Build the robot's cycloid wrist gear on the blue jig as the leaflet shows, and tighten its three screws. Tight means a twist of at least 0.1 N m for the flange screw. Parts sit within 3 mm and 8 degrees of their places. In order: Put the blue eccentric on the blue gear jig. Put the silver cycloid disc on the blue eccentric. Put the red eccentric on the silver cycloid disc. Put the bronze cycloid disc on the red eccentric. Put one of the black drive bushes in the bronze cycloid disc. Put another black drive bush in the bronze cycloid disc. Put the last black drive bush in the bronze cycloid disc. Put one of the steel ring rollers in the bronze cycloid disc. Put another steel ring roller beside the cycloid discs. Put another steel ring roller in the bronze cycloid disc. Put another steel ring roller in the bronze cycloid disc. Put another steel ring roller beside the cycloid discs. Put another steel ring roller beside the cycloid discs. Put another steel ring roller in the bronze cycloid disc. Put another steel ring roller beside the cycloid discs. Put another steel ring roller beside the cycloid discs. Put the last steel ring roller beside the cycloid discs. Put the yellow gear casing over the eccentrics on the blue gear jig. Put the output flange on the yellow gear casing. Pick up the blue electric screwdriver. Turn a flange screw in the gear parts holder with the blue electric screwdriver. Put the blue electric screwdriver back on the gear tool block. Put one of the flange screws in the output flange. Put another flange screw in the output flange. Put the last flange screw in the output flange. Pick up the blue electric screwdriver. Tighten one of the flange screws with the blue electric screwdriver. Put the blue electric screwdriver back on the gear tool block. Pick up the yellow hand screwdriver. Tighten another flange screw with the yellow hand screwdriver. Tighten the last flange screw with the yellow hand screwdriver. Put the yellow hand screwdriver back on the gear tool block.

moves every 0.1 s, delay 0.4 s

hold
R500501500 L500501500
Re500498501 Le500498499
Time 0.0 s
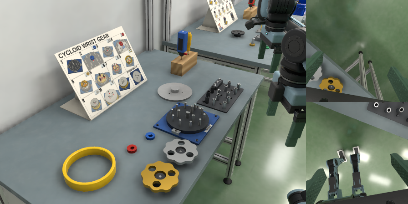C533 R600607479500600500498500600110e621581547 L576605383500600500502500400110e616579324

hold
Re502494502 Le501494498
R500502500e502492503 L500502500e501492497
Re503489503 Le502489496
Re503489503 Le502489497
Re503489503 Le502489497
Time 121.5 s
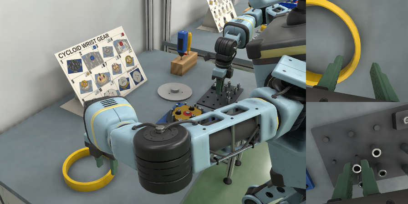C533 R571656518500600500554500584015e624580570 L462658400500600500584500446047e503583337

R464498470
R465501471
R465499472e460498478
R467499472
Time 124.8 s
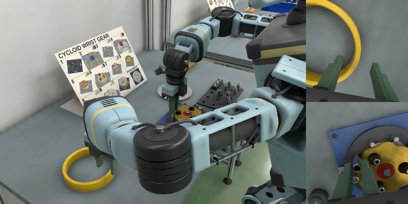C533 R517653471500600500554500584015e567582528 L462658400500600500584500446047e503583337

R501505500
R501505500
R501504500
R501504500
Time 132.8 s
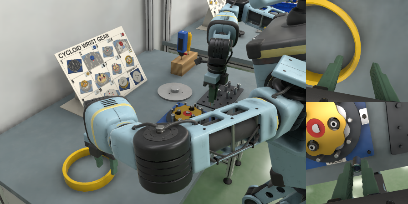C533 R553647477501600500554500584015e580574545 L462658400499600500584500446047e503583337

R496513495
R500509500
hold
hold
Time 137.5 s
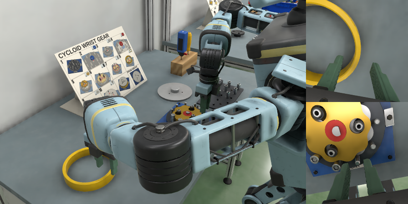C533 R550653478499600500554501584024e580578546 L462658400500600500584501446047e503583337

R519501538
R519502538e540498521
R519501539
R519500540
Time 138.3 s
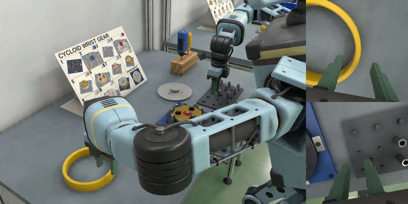C533 R566653512499600499554501584024e615577568 L462658399500600500584501446047e503584337

R507514515
R503515504
R501510500
R500503499
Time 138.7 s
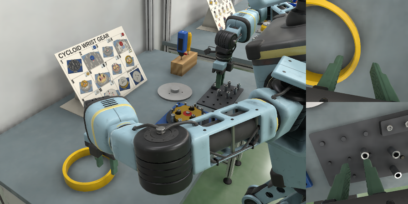C533 R573656526500600499554501584024e632578571 L462658400500600500584500446047e503584336

hold
hold
R500502500
R500504500
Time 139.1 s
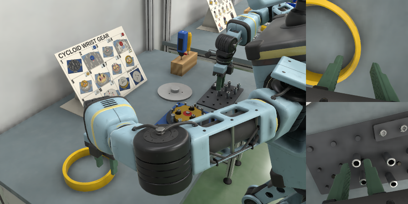C533 R574660527500600500554500584024e632581572 L462658400499600500584501446047e503584336

R499507500
R499508500
R500507500
R499505500
hold
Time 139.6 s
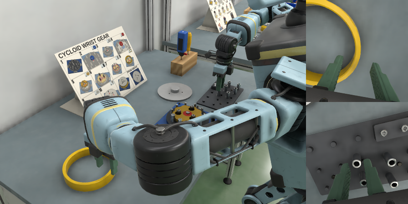C533 R574661527500600500554500584024e632581572 L462658400499600500584501446047e503584336

R500501500
hold
hold
R500500500500500500476
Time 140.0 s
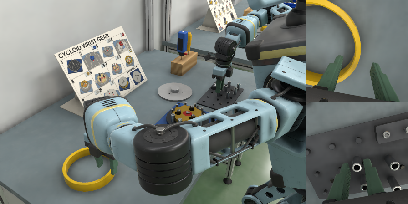C533 R573664527500600500554500584024e631582572 L462658400499600500584500446047e503584336

hold
hold
hold
hold
hold
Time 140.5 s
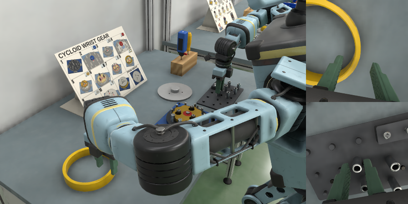C533 R573664527500600500554500584016e631583572 L462658400499600500584501446047e503584336

R500493499
R500484499
R499474499
R497469497e501483498
R489470491
R479476484
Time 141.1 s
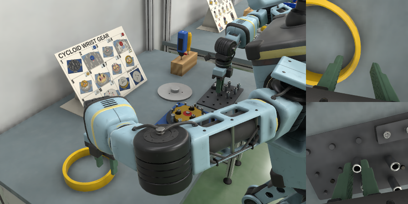C533 R573662527500600500554500584015e632581572 L462658400500600500584500446047e503584336

R472487478
R467494474
R466498472e453494485
R465499473
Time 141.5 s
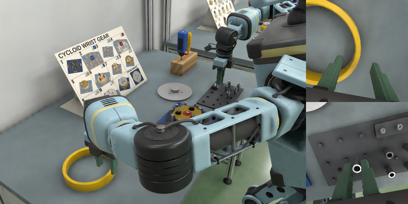C533 R570649524499600500554500584015e627575570 L462657400499600500584501446047e503583337

R465498473
R465499472
R465500472
R464500472e462499474
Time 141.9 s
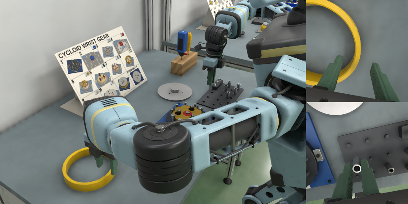C533 R556647513500600500554500584015e607572564 L462658400499600500584500446047e503583337

R464499472
R465498473
R466498473
R466499473
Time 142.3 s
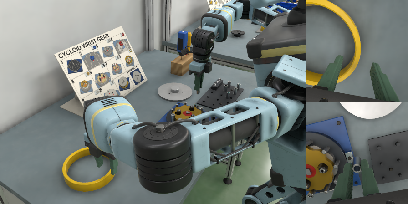C533 R541647501500600500554500584015e590573554 L462658400499600500584500446047e503583337

R469501475
R474504479
R484510487
R493514495
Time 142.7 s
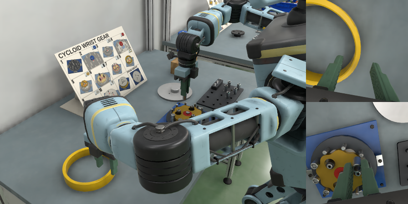C533 R526646489500600500554500584015e577574541 L462658400499600500584500446047e503583337

R499510499
hold
R500500500
hold
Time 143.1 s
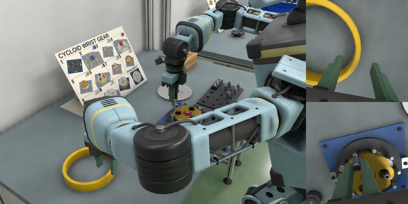C533 R516649481500600500554500584015e571578533 L462658399500600500584500446047e503583337

hold
hold
hold
R499500501
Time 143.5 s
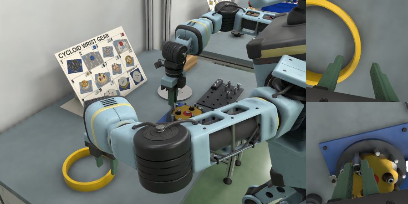C533 R516651481500600500554500584015e571578533 L462658400499600500584501446047e503583337

R499501501
R499502500
R500502500
R500502500
R500503500
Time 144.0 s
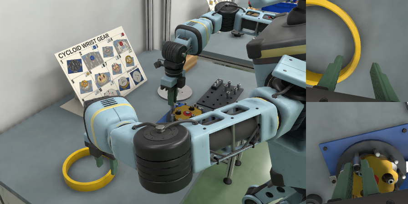C533 R516651481500600500554500584015e571579533 L462658400500600500584501446047e503583337

R499503500
R499503500
R499504500
R499505500
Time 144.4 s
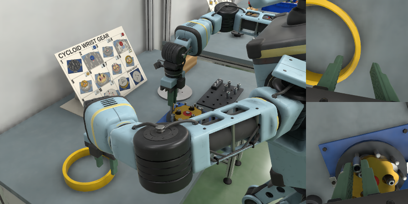C533 R516652481500600500554500584015e570579533 L462658400499600500584501446047e503583337

R500505500
R500505500
R500505501
R500504501e499499499
